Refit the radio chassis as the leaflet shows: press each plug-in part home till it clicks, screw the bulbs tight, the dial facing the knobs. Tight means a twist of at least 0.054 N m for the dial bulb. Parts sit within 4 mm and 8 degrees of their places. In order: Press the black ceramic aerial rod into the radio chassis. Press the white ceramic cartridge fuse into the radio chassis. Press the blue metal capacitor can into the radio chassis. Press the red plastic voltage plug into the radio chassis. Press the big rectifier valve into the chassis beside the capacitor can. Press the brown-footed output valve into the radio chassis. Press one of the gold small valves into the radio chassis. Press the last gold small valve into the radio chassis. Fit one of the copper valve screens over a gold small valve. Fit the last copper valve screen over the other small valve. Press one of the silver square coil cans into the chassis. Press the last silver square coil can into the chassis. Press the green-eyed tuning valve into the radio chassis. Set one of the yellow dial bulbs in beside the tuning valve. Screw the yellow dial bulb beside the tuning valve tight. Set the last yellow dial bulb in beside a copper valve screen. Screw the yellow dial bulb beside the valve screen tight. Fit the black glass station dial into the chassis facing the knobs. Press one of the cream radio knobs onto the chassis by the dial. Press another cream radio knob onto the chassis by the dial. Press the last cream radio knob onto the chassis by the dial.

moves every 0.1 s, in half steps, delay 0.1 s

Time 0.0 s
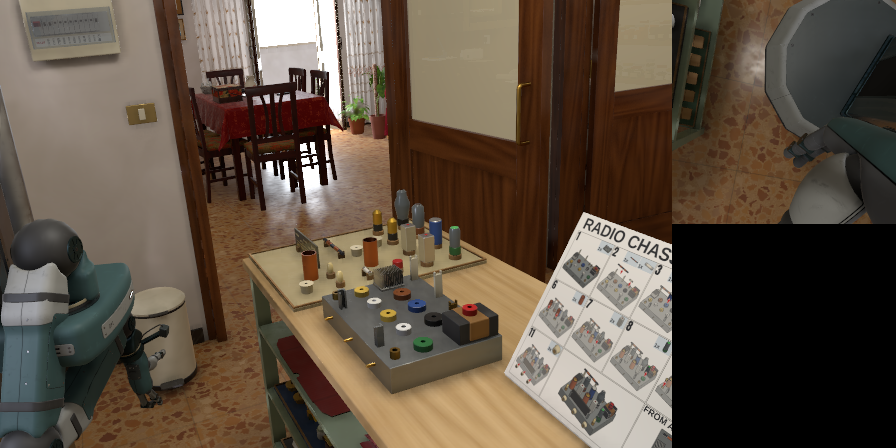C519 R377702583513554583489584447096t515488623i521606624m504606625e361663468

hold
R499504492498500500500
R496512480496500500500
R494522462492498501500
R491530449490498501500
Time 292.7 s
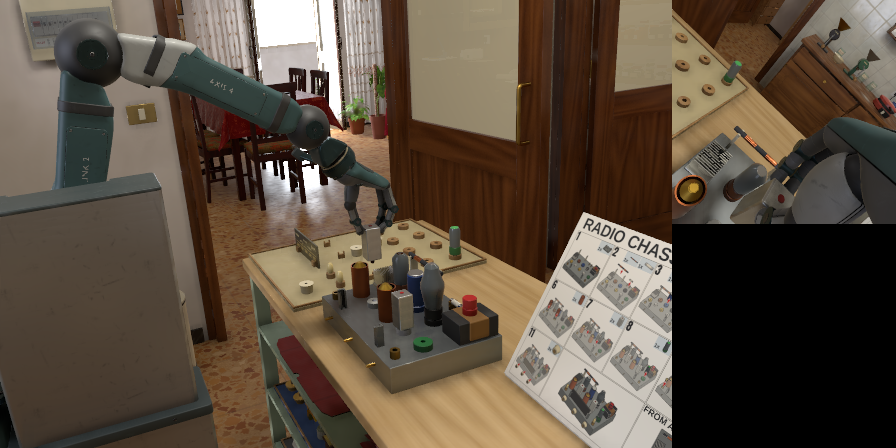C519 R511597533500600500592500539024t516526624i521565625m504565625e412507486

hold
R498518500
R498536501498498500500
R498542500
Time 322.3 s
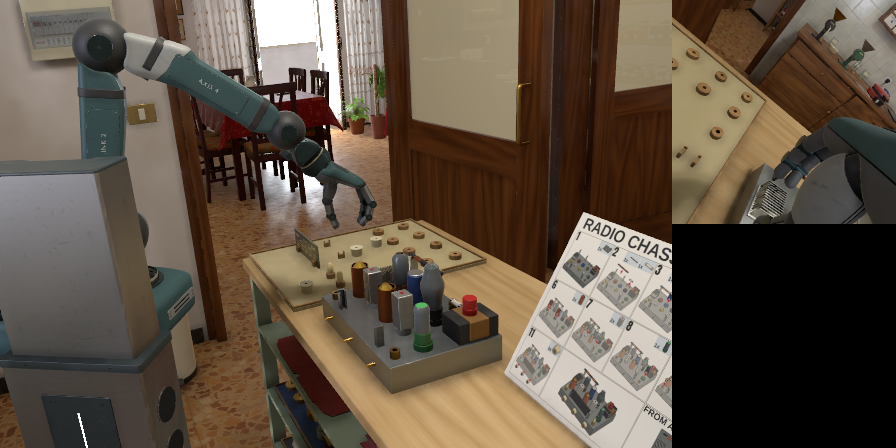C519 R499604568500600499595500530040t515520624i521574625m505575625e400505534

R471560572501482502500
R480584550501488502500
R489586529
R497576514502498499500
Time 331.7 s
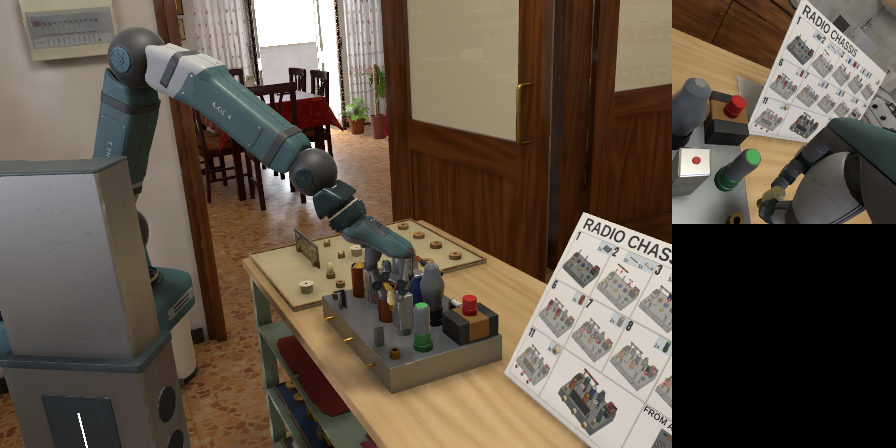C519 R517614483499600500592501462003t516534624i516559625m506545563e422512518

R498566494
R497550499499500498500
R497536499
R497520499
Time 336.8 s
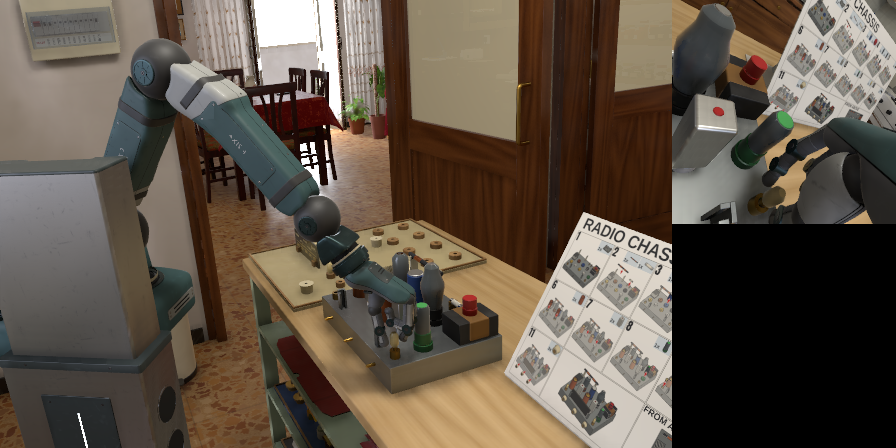C519 R516629482500600499593500462000t504536624i528556625m506545568e429516515

Rt508509498i495491497
Rt508505499i496494498
hold
Rt508505499i496495498
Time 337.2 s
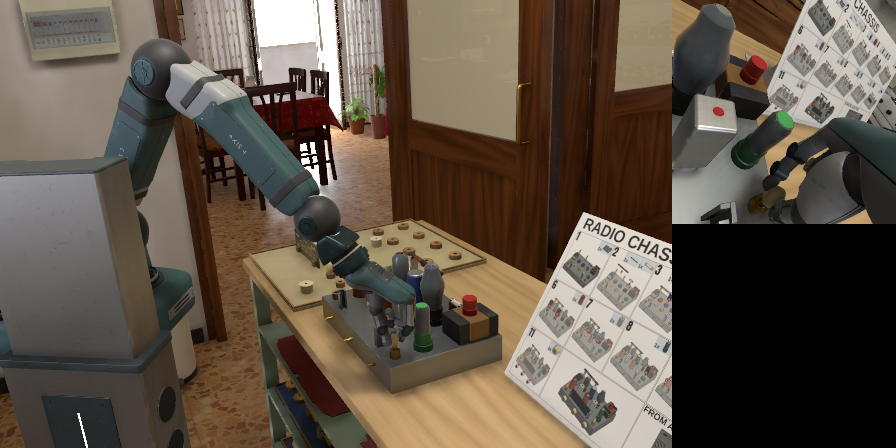C519 R517629482500600499593500462000t507537624i525554625m506545569e429516515

R498500501t508506498i495494497
Rt509506498i495494497m500500501
Rt509507498i495493497
Rt509508497
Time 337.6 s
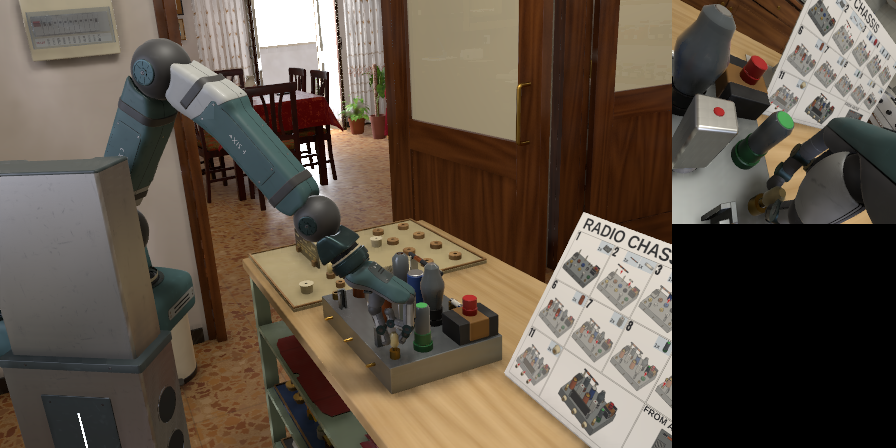C519 R516629482500600499593500462002t511534624i520558625m506545570e429516515

Ri497491497
Rt507509497
Rt503498500i499501500
Rt502495500i500504500
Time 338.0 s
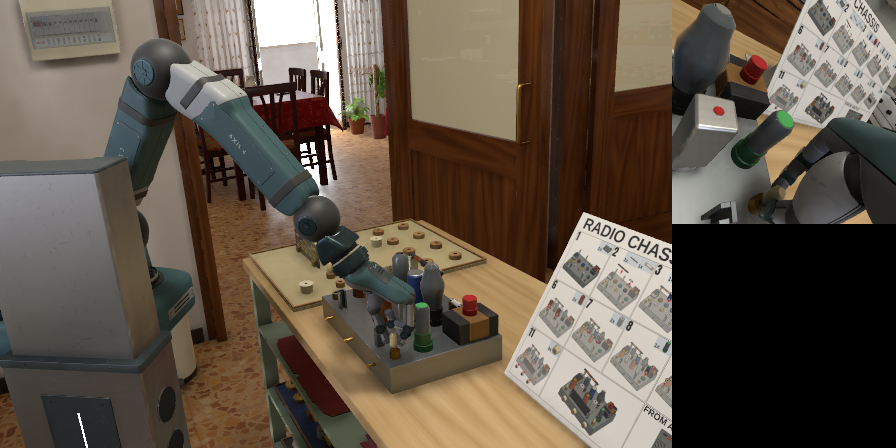C519 R516629482500600499593500462004t517533624i516559625m506545570e429516515

Rt500495500
Rt496497500i504502500
Rt490501500i509499500
Rt488505500i512496500
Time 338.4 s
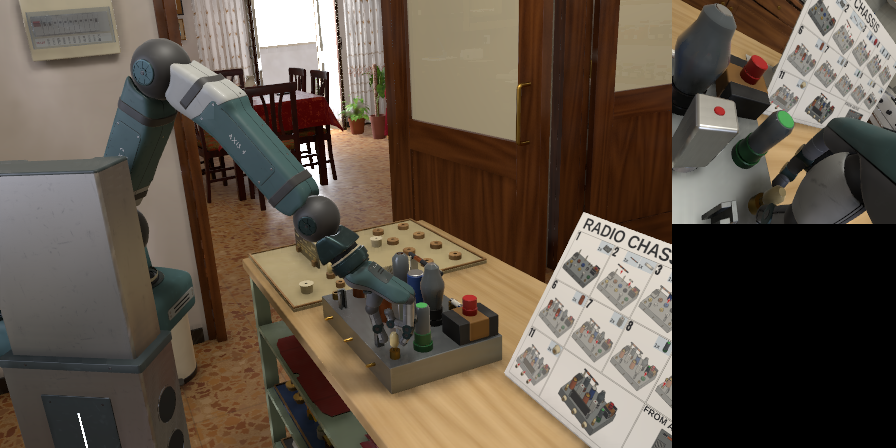C519 R516629482500600499593500462009t513529624i520562626m506545570e429516515

Rt491507499i509494499
Rt497507500i503493499
Rt503508499i497492498
Rt507509499i494491498
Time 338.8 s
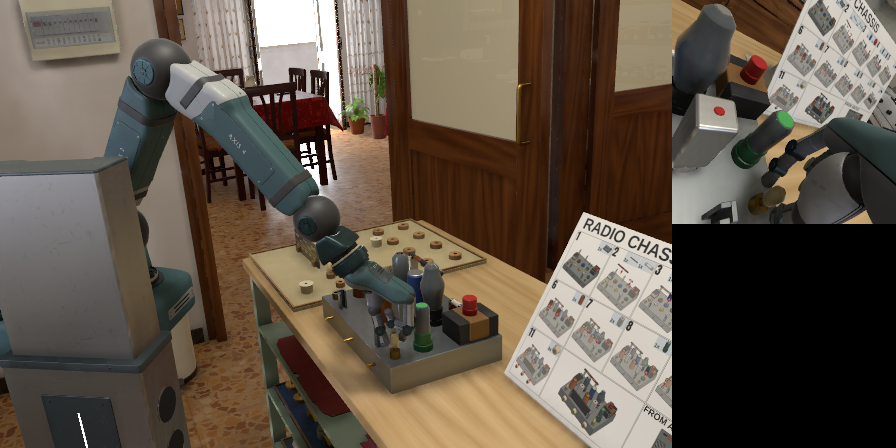C519 R516629482500600499593500462000t506537624i528555625m506545570e429516515

Rt508506499
Ri496494498
Rt508505499
Ri496494497
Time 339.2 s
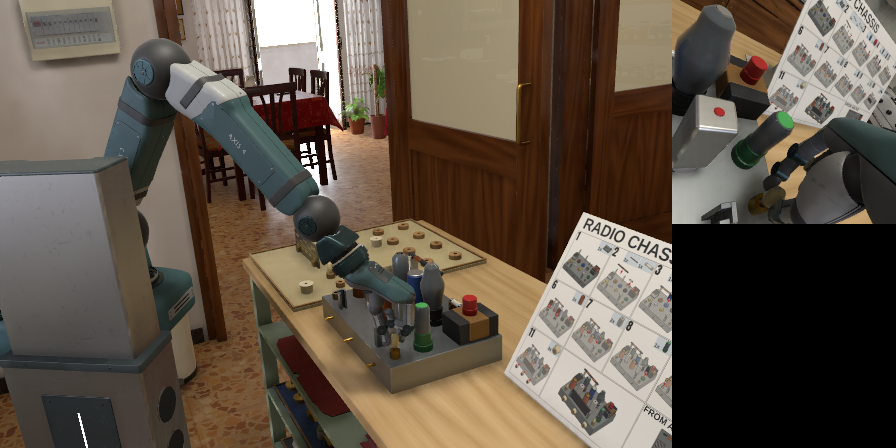C519 R516629482500600499593500462000t508537624i524555626m506545570e429516515

Rt509506498i496494497
Ri495493497
Rt509507497i496492497
Rt508508497i496491497
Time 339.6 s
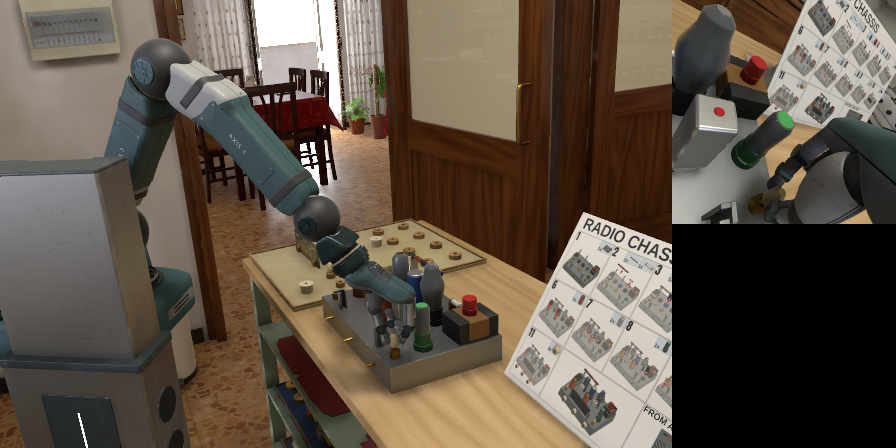C519 R516629482500600499593500462002t513534625i519558626m506545570e429516515

Rt507509497
Rt503499499i499500499
Rt501496500i499503500
Rt501495500i500504499
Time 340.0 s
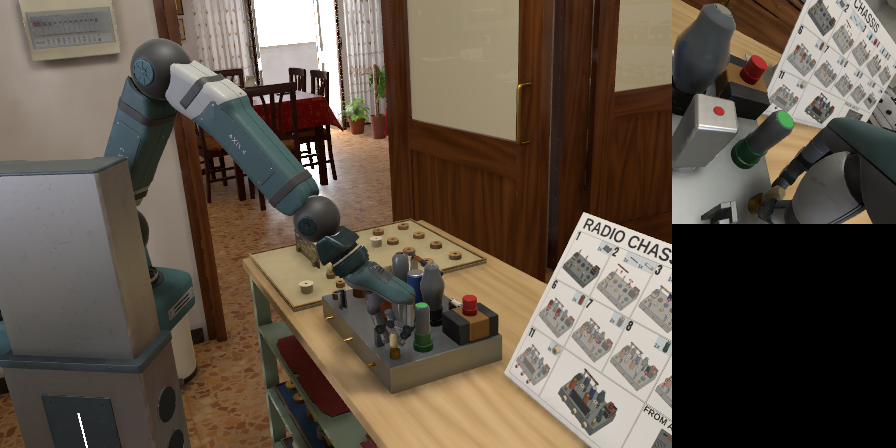C519 R516629482500600499593500462005t517532624i516560625m506545570e429516515

Rt497497500i502503499
Rt492499500i507501500
Rt488503500i511497500
Rt489506500i511494500
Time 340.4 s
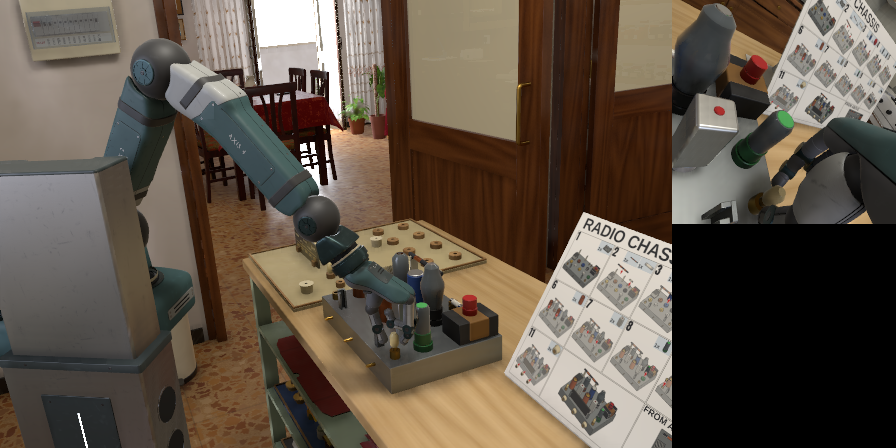C519 R516629482500600499593500462009t510530624i523562625m506545570e429516515

Rt494507500i505494500
Rt501508499i499492499
Rt507509499i495491498
Rt508509498i495491497
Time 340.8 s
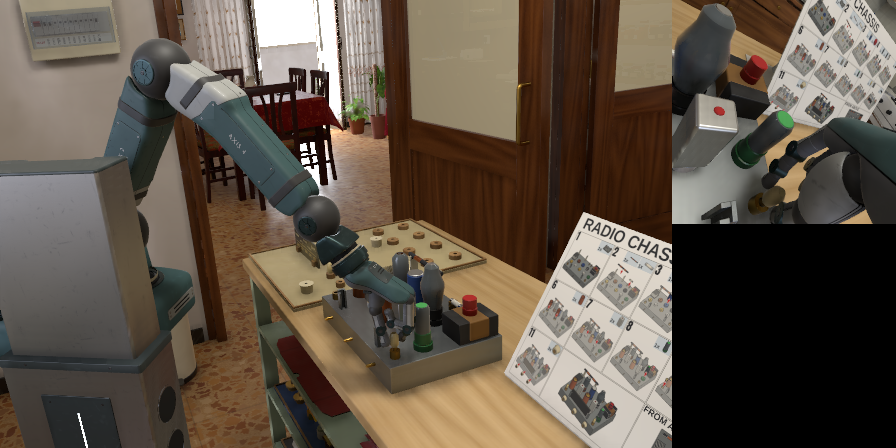C519 R516629482500600499593500462000t506538624i527554625m506545570e429516515

R500500500t507505500i496494498
Rt507504499
Rt508505499i496494498
Rt509505498i496494497
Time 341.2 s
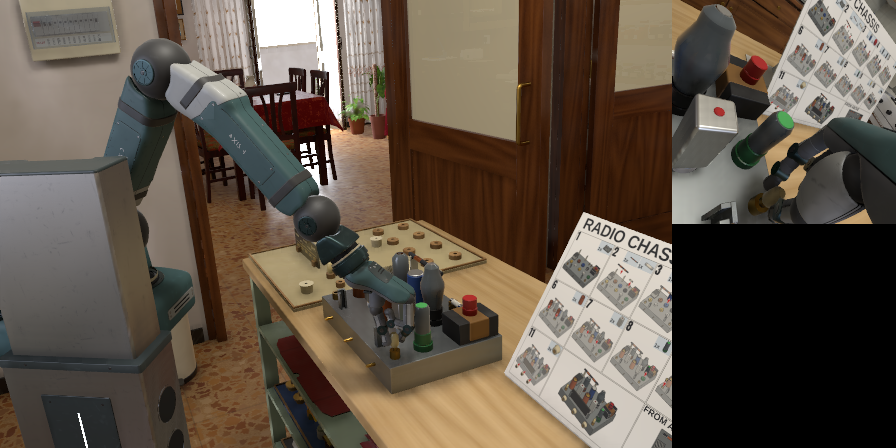C519 R516629482500600499593500462000t508537624i524556625m506545570e429516515

Rt509506498i495493497
Rt509507497i495493496
Rt509508497
Ri498491497
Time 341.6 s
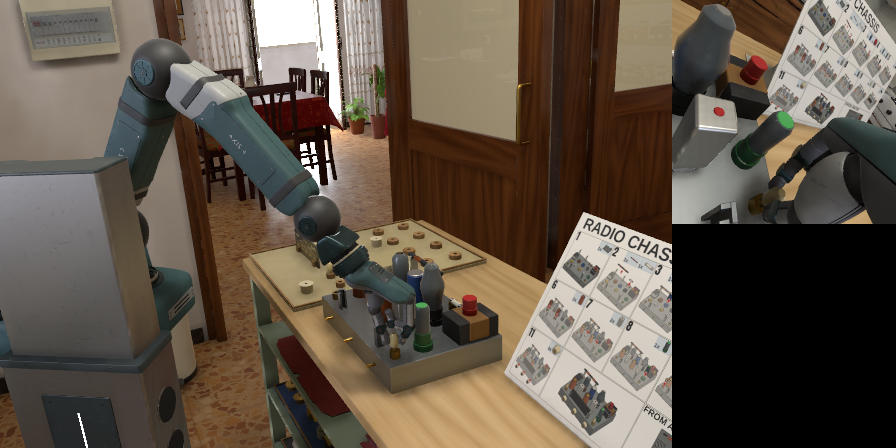C519 R516629482500600499593500462003t514534624i518559625m506545570e429516515

Rt506509497
Rt502498500i498501500
Rt502495500i499504500
Rt500495500i501504499
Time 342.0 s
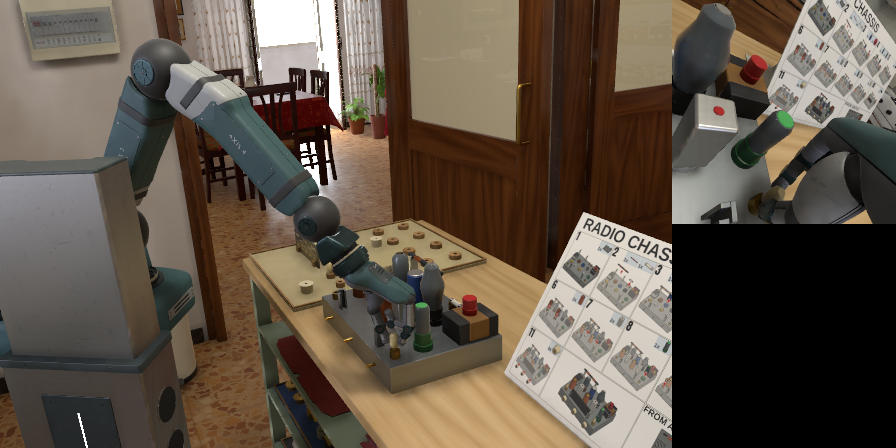C519 R516629482500600499593500462006t517532624i515560625m506545570e429516515

Rt495498500i505502500
Rt490502500i510499500
Rt487505500i511495500
Rt492506500i508494500
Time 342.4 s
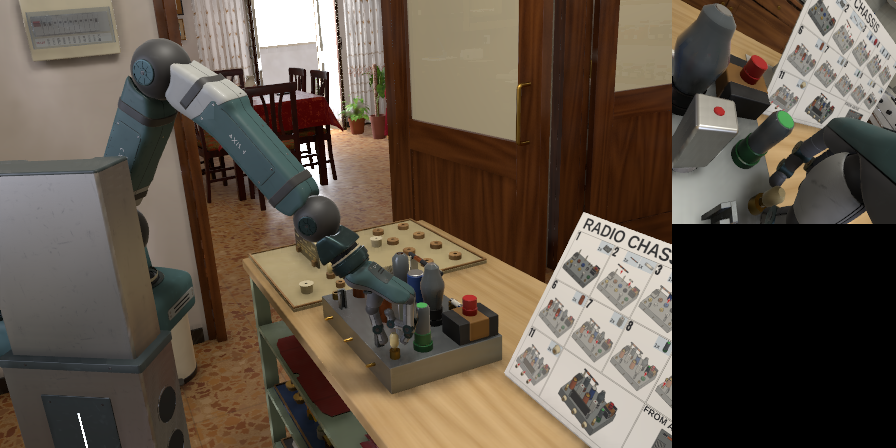C519 R516629482500600499593500462006t508531624i525561625m506545570e429516515

Rt498507500i501493499
Rt505509499i496491498
Rt507510498i494490497
Rt508505499i496494498
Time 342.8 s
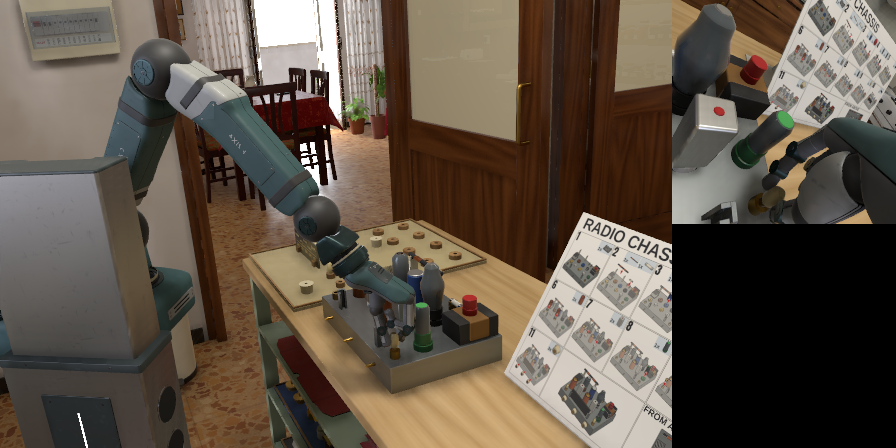C519 R516629482500600499593500462000t506538624i526554625m506545570e429516515

hold
Rt508505499i497494498
Rt508505498i496494497
Rt508506498i495494497
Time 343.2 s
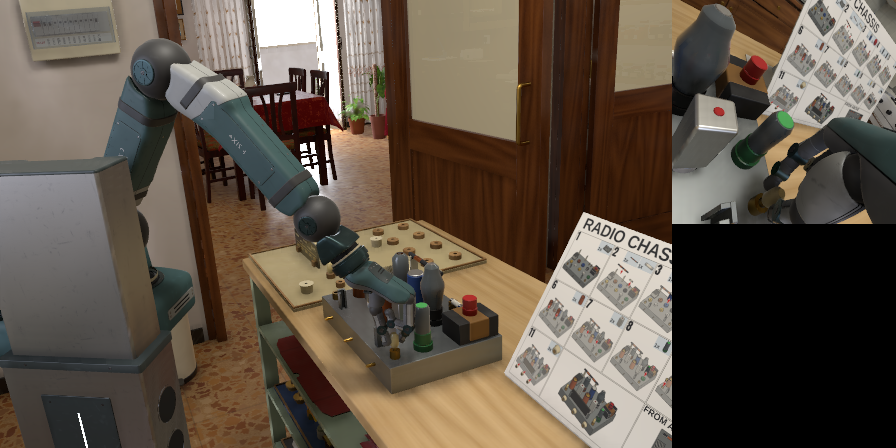C519 R516629482500600499593500462000t509536624i524556625m506545570e429516515

Rt509507498i495493497
Rt509508498i496492497
Ri497491497
Rt507509497
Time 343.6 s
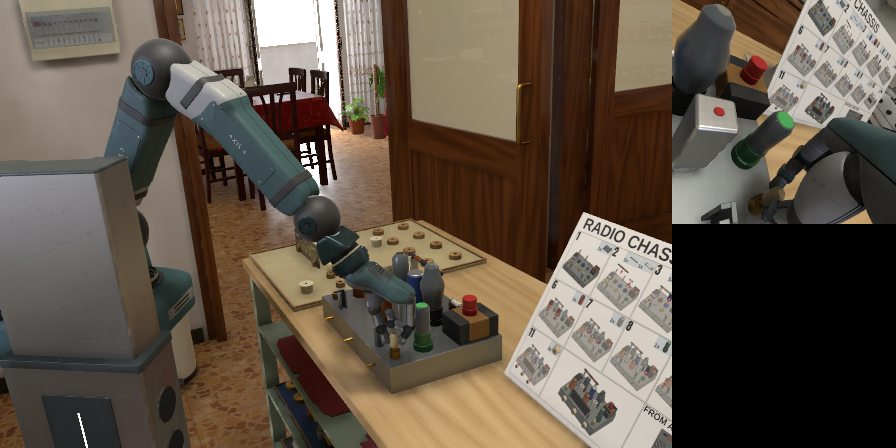C519 R516629482500600499593500462003t515534625i517558626m506545570e429516515

Rt503499499i499501499
Rt502496499i499504499
Rt501495500
R500500500t497497500i503503500
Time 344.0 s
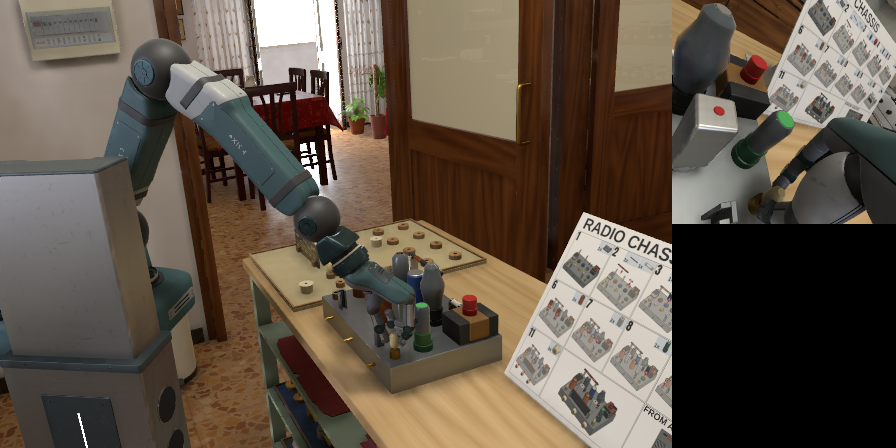C519 R516629482500600499593500462008t518530624i515562625m506545570e429516515

Rt491500500i508500500
Rt488504500i512496500
Rt489506500i510494500
Rt495507500i504494500
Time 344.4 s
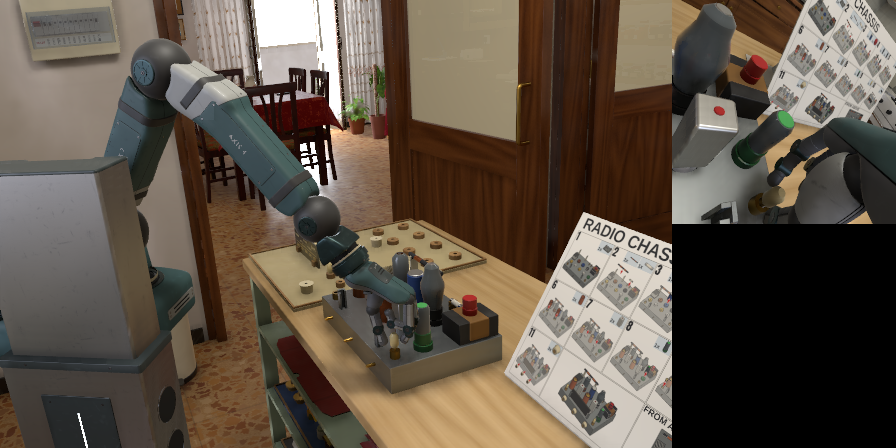C519 R516629482500600499593500462005t506532624i527559625m506545570e429516515

Rt502508499i498492499
Rt507510499i495490498
Rt508506499i495493498
Rt508505499
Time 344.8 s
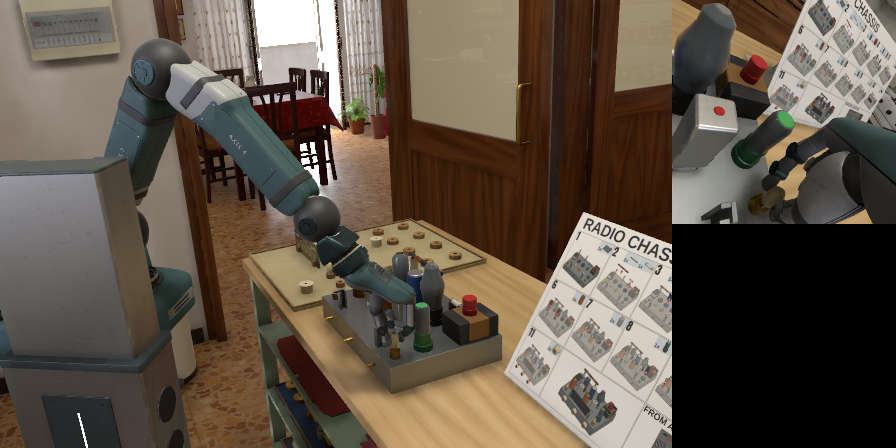C519 R516629482500600499593500462000t507538624i526554625m506545570e429516515

hold
Rt508505498i496494497
Rt509506498i496494497
Rt509506498i495493497
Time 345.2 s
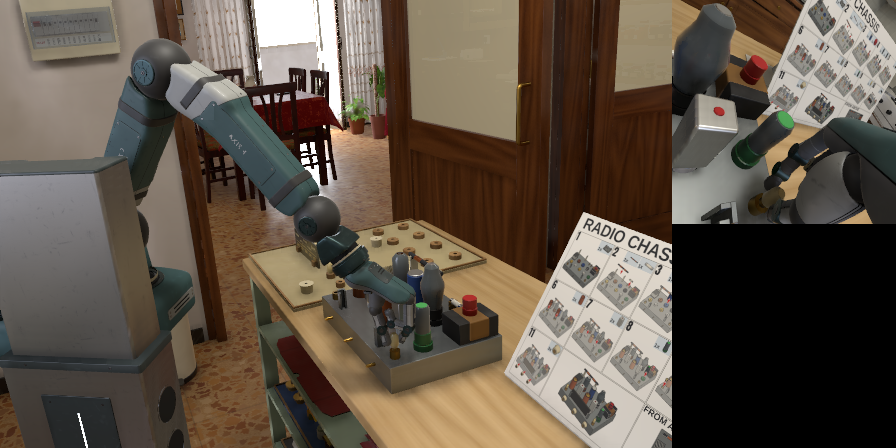C519 R516629482500600499593500462000t509536624i523557625m506545570e429516515

Rt509507498i496493497
Ri496492497
Rt507509497
Rt504500500i498500500
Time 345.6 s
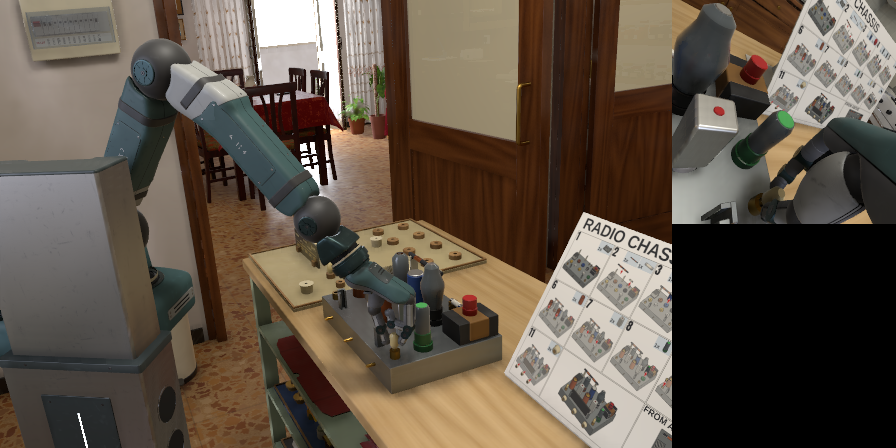C519 R516629482500600499593500462003t515534625i516558625m506545570e429516515

Rt503497500i499502500
Rt502495499i499504499
Rt499496499i502503499
Rt493499500i506502500
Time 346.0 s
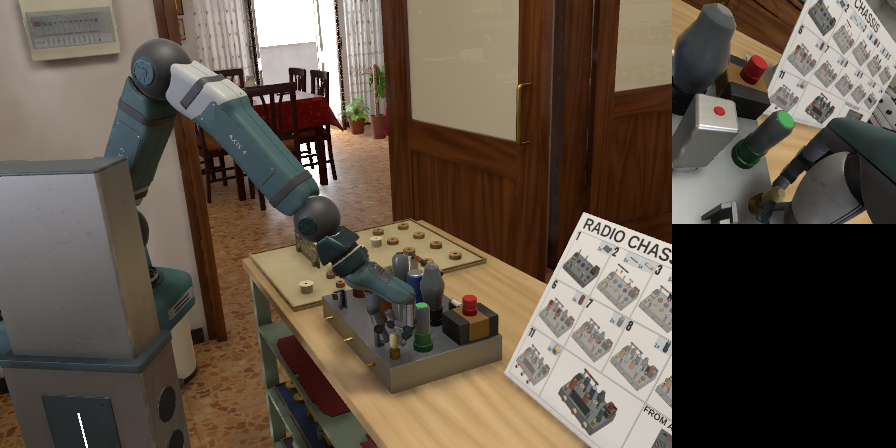C519 R516629482500600499593500462009t517529624i516562625m506545570e429516515

Rt488503500i510498500
Rt488506500i511495500
Rt493507500i507494500
Rt500507500i500493499
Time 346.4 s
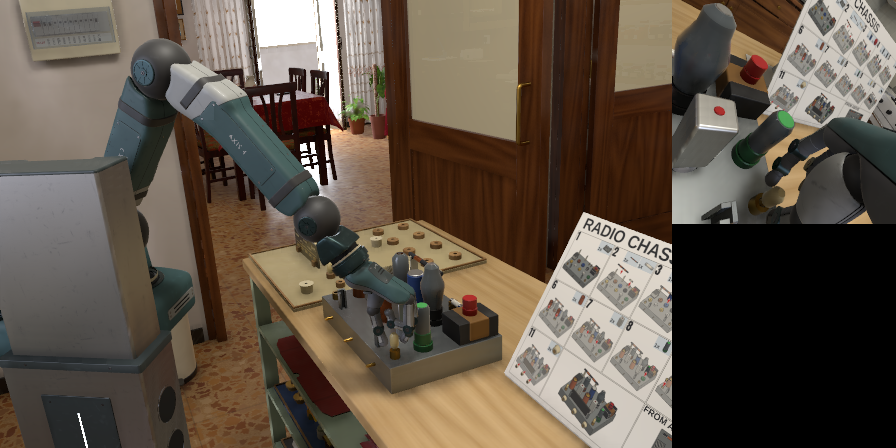C519 R516629482500600499593500462003t504534624i528558625m506545570e429516515

Rt506509499i496491498
Rt508509498i495490497
Rt507505499i496494498
Rt507504499
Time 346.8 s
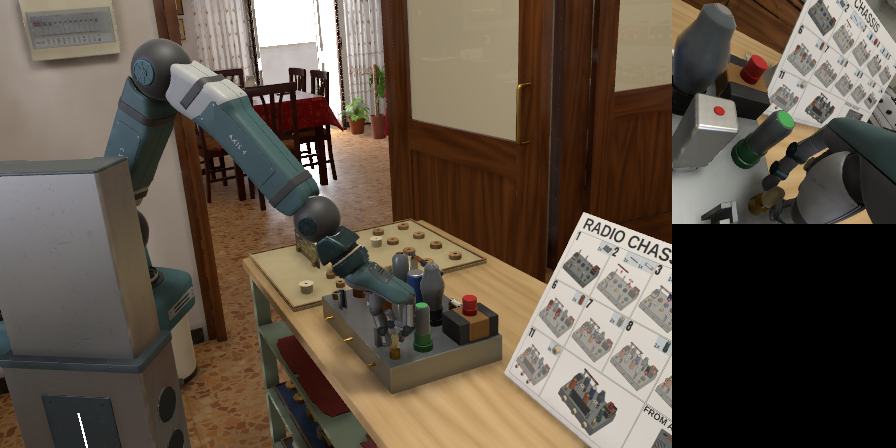C519 R516629482500600499593500462000t507538624i526554625m506545570e429516515

Rt508505499i496494498
Rt509505498i496494497
Rt509506498i495494497
Rt509507498i495493497
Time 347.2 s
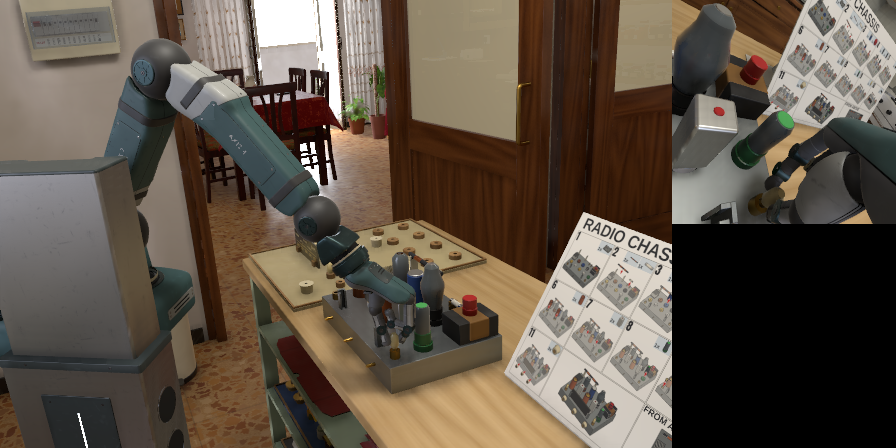C519 R517629482500600499593500462001t510535624i522557625m506545570e429516515

Rt509508498i496492497
Rt508509497
Ri499491497
Rt503498499i499501499
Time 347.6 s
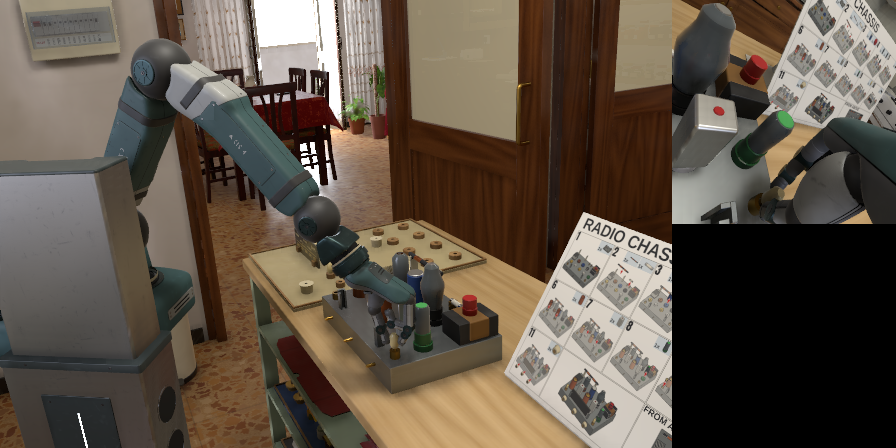C519 R516629482500600499593500462003t516533625i517558625m506545570e429516515

Rt502496500i499504500
Rt501496500i500504500
R500500500t496497500i504502500
Rt490500500i509499500
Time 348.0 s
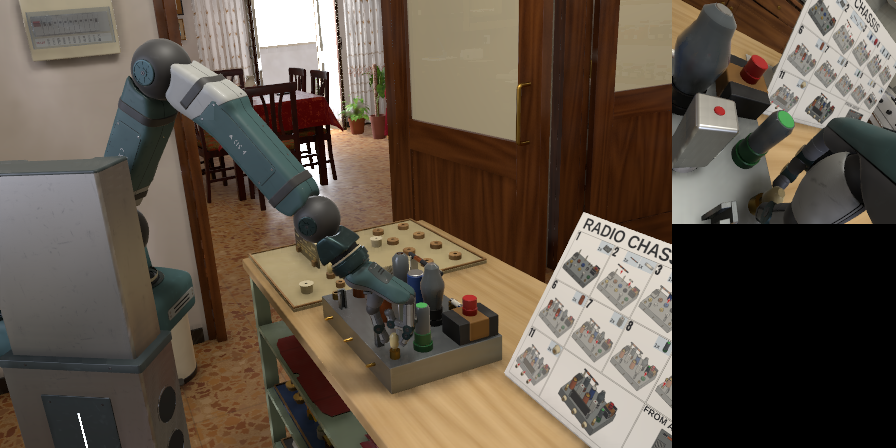C519 R516629482500600499593500462009t517530624i517562625m506545570e429516515

Rt487504500i511496500
Rt490507500i508494500
Rt497507499i503494499
Rt504509499i497492498
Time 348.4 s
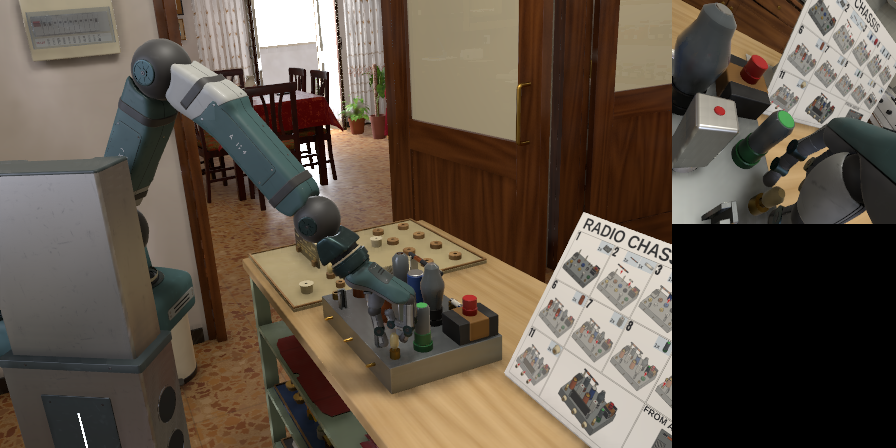C519 R516629482500600499593500462001t504535624i528557625m506545570e429516515

Rt508509499i495491498
Rt508506500
Ri496494498
Rt508505499
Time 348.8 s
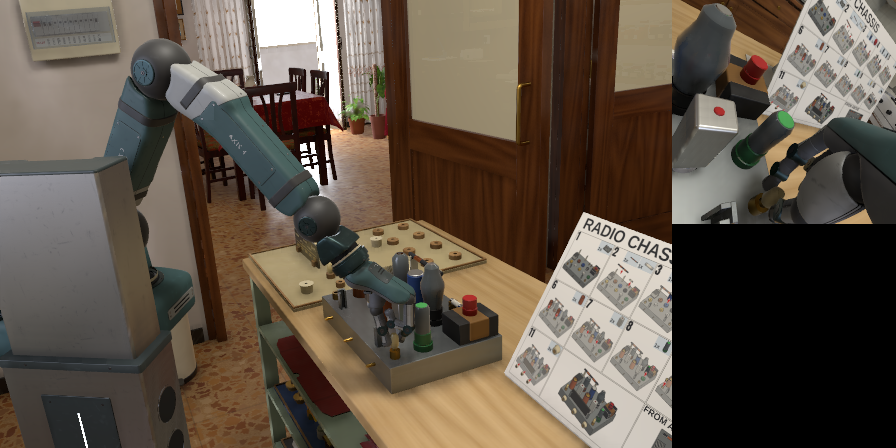C519 R516629482500600499593500462000t507537625i525555626m506545570e429516515

Ri496494497
Rt509506498i496494497
Rt509507497i495493496
Rt509507497
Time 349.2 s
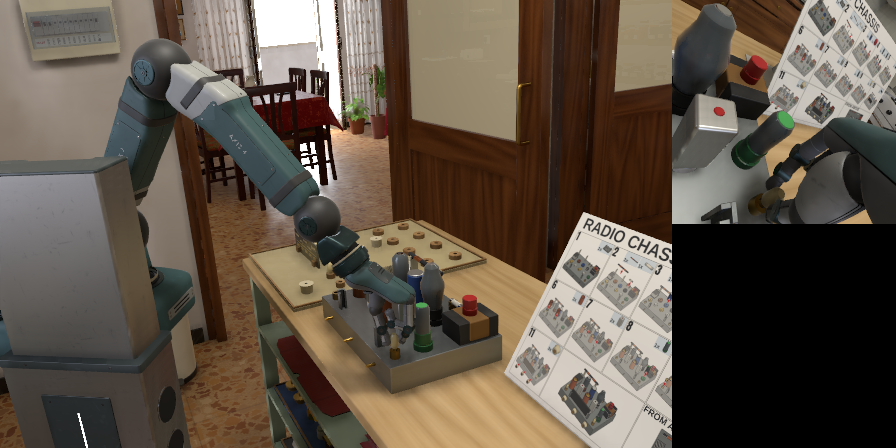C519 R516629482500600499593500462001t511535625i521558625m506545570e429516515

Rt509508497i497492497
Rt507509497
Rt503500500i498500500
Rt502496500i499503500
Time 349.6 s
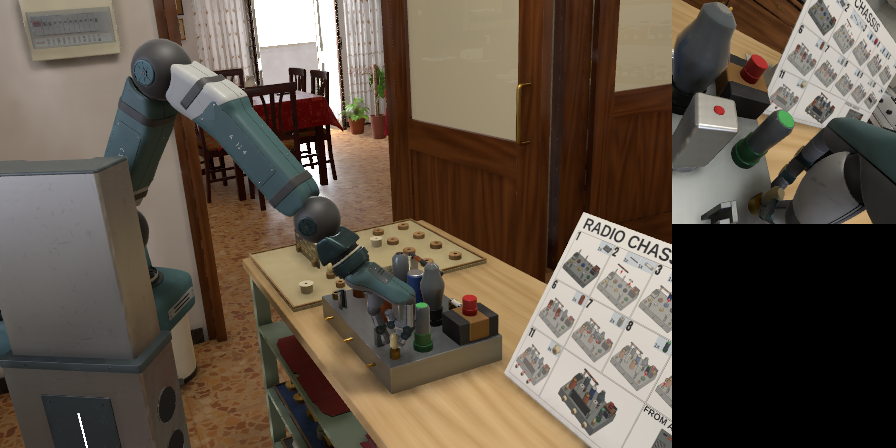C519 R516629482500600499593500462004t516533624i516559625m506545570e429516515

Rt502495500i499504500
Rt498497500i502503500
Rt492499500i507501500
Rt488503500i511497500
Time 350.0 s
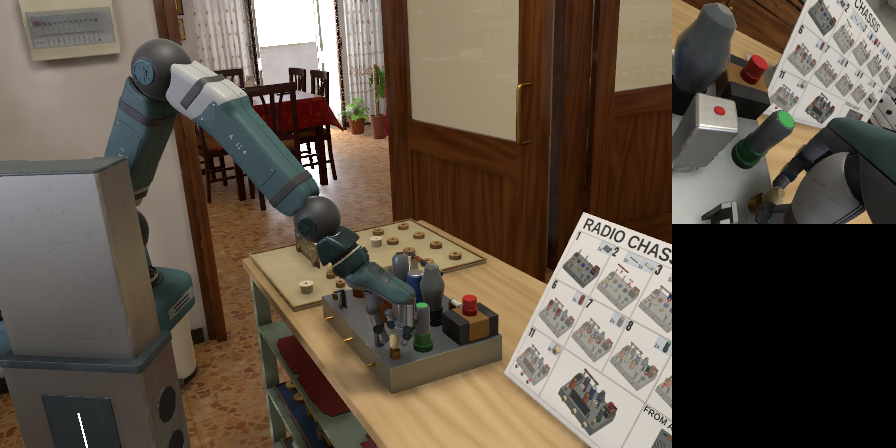C519 R516629482500600499593500462010t514529625i519563625m506545570e429516515

Rt489506500i511495500
Rt494507499i505494499
Rt501508499i499492498
Rt506509499i495490498
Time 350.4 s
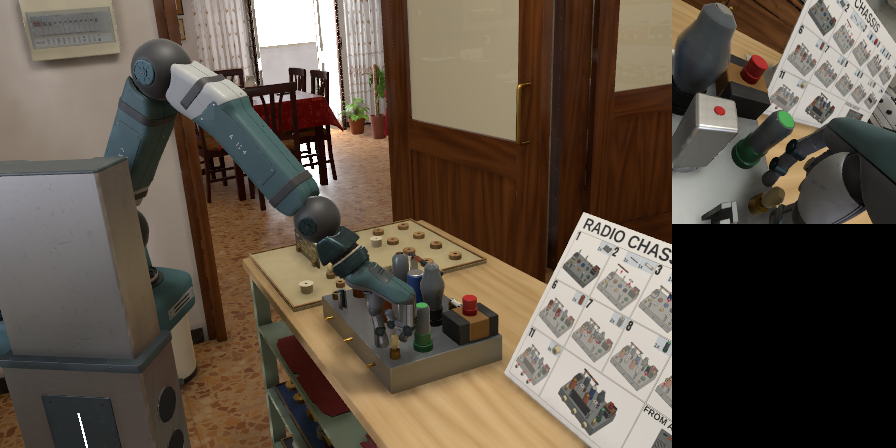C519 R516629482500600499593500462000t505536624i528556625m506545570e429516515

Rt508509499i495491498
Rt507505499i496494498
hold
Rt507505499
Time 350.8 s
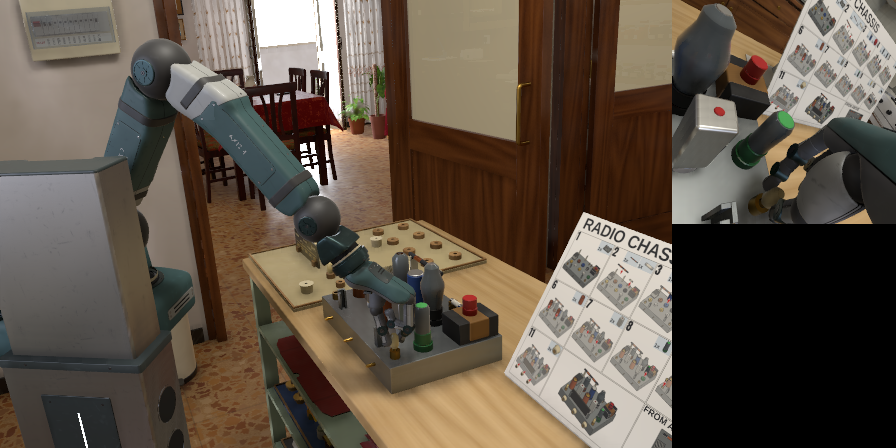C519 R517629482500600499593500462000t507537624i525555625m506545570e429516515

Ri498494498
Rt507506499i497494498
hold
Rt507506499i497494497
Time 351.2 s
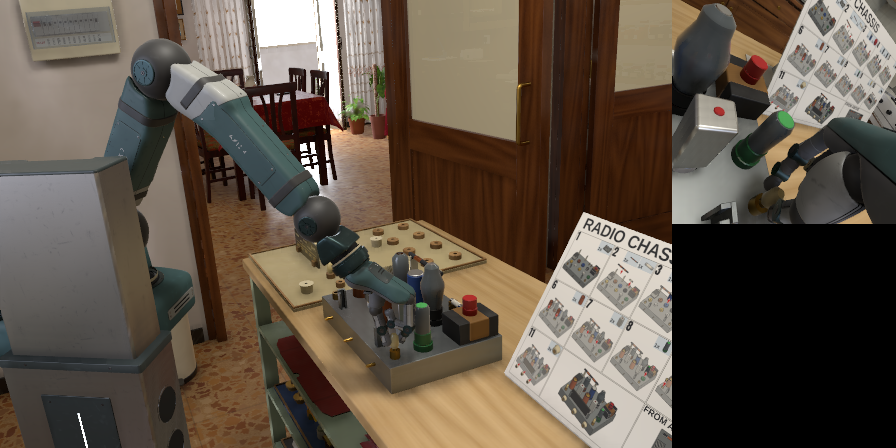C519 R516629482500600499593500462000t508536624i523556626m506545570e429516515

hold
hold
Rt503505499i500495498
Rt499499499i502500499
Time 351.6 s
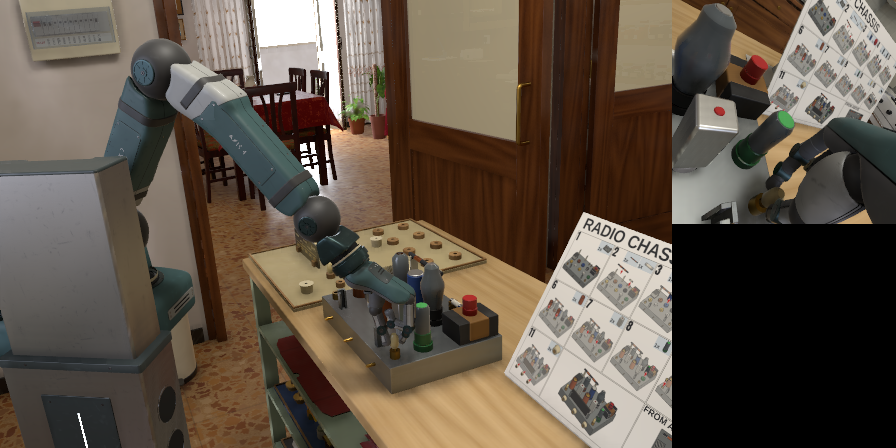C519 R516629482500600499593500462000t509536625i523557625m506545570e429516515

Rt497496500i503503500
Rt499496500i501504500
Rt502495500i497504500
Rt507496500i494504500
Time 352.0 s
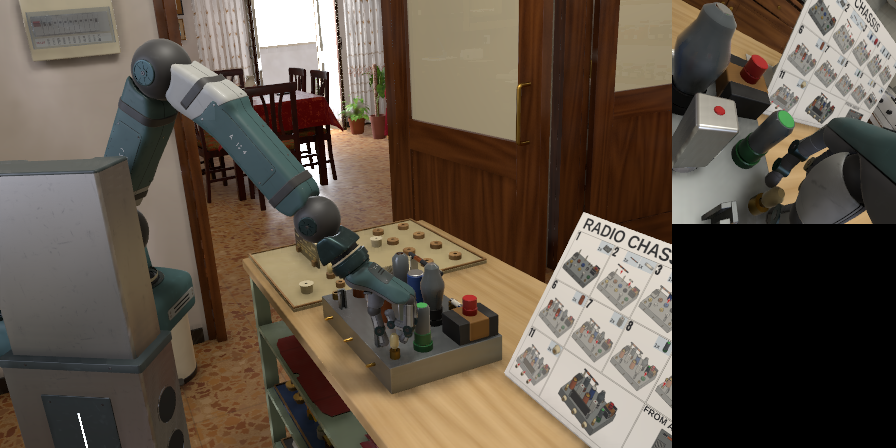C519 R516629482500600499593500462006t508532624i524561625m506545570e429516515

R500500500t508497500i492502500
Rt499500500i501500500
Rt500501500i498501500m500499503
Rt501500500i497501500m500499504
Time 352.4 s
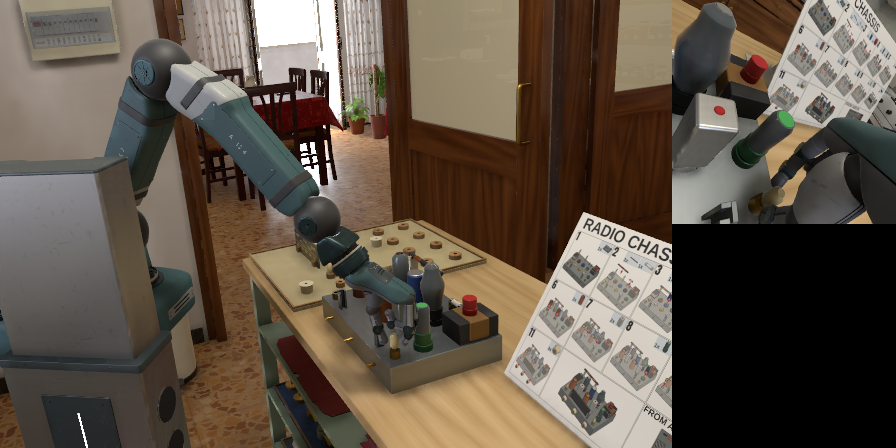C519 R516629482500600499593500462009t512530624i520563625m506545571e429516515

hold
Rt502506500i497498500
Rt501506500i499497500
Ri500496500
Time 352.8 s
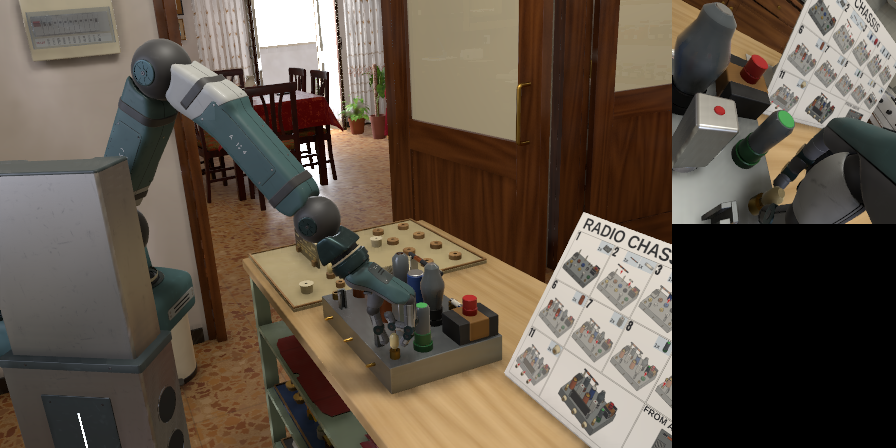C519 R516629482500600499593500462005t515533625i515562625m507544574e429516515

Rt500500499i500496500
Ri500496500
Rt501505499i501498499
Rt501510498i501495498m500500498
Rt501512497i501493497m500500497
Rm500500497
Rm500500497
Rm500500497
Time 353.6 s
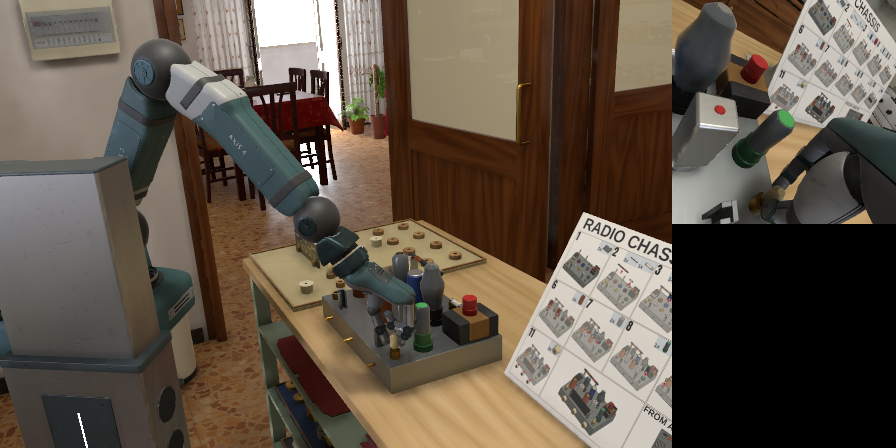C519 R516629482500600499593500462002t515534624i516559625m507544570e429516515

Rm500500497
Rm500500497
hold
Rm500500497
hold
Rm500500497
